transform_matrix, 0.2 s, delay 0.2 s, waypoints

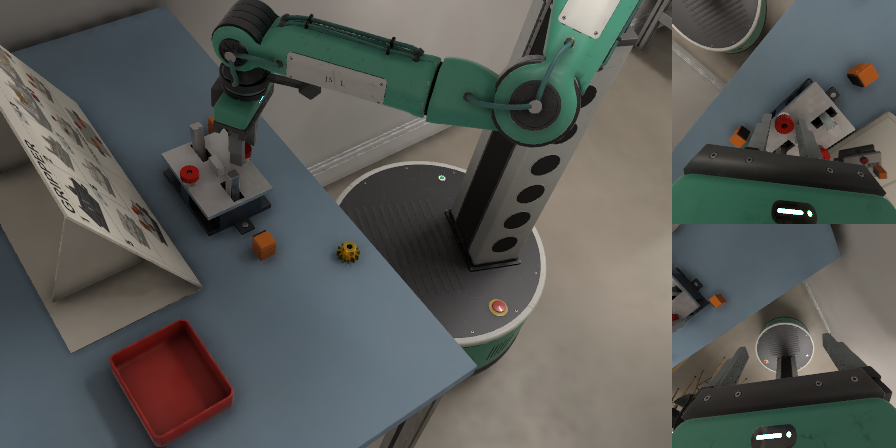R 495 -80 217, 0 0 -100, 0 -100 0, 110. L 547 204 76, 0 1 -100, 54 84 1, 37. Base. Camera 692 951 889, -24 -57 -79, -96 24 12
right matrix: 1.000 0.000 -0.001 0.495 0.000 -1.000 -0.001 -0.080 -0.001 0.001 -1.000 0.217; gripper: 0.110
left matrix: -0.841 0.541 0.001 0.547 0.541 0.841 0.010 0.204 0.004 0.009 -1.000 0.076; gripper: 0.037
base: 0.000 0.000 0.000

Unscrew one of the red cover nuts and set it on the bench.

right matrix: 1.000 -0.001 0.000 0.495 -0.001 -1.000 0.000 -0.081 0.000 0.000 -1.000 0.217
left matrix: -0.030 1.000 0.002 0.547 1.000 0.030 0.011 0.204 0.010 0.002 -1.000 0.076
base: 0.000 0.000 -0.001
